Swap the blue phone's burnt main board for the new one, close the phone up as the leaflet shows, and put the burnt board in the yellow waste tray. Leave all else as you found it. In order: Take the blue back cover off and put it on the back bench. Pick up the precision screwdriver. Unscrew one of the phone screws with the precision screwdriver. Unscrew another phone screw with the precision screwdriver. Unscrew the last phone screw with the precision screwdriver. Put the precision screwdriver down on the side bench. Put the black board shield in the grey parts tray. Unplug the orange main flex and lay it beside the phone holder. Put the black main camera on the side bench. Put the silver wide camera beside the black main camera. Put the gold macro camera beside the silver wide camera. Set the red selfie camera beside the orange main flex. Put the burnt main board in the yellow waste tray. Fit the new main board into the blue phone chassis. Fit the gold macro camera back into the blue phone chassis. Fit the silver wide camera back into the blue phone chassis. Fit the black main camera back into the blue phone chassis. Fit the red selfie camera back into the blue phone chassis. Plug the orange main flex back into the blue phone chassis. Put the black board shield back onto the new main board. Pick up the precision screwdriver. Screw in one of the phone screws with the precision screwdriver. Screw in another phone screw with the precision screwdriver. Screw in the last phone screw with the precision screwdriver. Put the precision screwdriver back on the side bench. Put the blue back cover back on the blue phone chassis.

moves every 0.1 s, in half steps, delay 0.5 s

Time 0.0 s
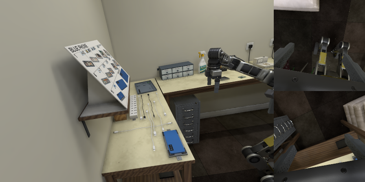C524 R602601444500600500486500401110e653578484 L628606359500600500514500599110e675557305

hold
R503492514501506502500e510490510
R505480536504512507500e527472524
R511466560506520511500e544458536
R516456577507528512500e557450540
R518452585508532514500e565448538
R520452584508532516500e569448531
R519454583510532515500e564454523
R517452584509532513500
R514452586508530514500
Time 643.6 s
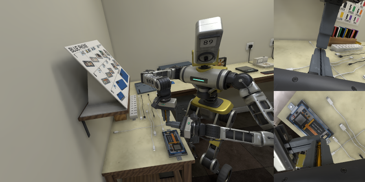C524 R519616398500600501412500547009e503574467 L519620398411500546546500589014e638635365

hold
hold
hold
R500498500500490500500 L504500498
R500498500498480501500 L508500498
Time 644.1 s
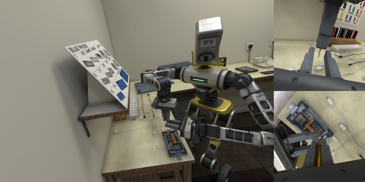C524 R519616398500600501412500547009e503574467 L519620398411500546546500589024e638636366

R500498500498472501500 L513500495
R500500500500466500500 L516500492
R499500498500464500500 L518500491
R501500497500464500500 L519500490500502500503
R502502499500464500500 L521500489
R504506498500464500500 L522500486499500498510
R504508495500464500500 L524504485494500489500e527466479
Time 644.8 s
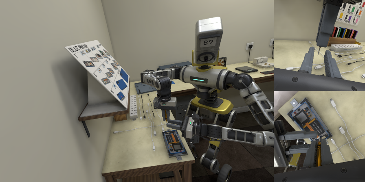C524 R519616398500600500404500528009e503574467 L521620397411500546546500589024e640635366

R506508494500462500500 L526508481491500482509
R508510494500462500500 L529508478489500479500
R509510491500464500500 L530510475488500477509
R509510491500466500500 L531512472488500477500
R509512491500464500500 L531512470488500477508
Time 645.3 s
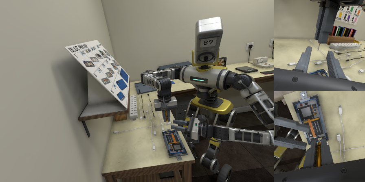C524 R520617397500600500400500493009e503575466 L527621394412504547547500588035e647632364

R507512492500464500500 L531514472488500477500
R507510492498464501500 L531516472489500479509
R507510492498464501500 L529514473489500479500
R507512492500464500500 L525514475489500479509
R507514492502464499500 L528518476490502481500
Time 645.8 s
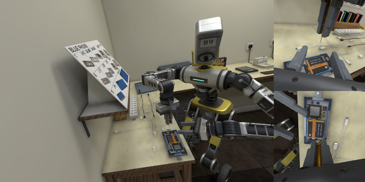C524 R522620395500600500409500458009e504577464 L536624387415528545547500588061e654618358

R507514492500464500500 L531520477490502481509
R509512491500464500500 L532520479490500481500
R509512491500464500500 L530522480491500482508
R507514492500464500500 L530522480491500482500
R507514492500464500500 L529520478490500481509
